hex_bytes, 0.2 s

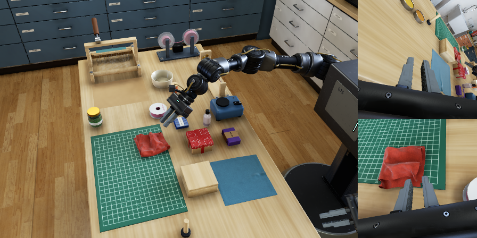R -60 937 988, -66 64 -40, -52 -1 85, 19. L 439 887 507, -90 43 3, -25 -59 77, 16. Camera 1816, 0 68 73, 100 0 0

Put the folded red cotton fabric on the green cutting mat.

7DF81479A7C77D383DD4D800801801800800800DB5
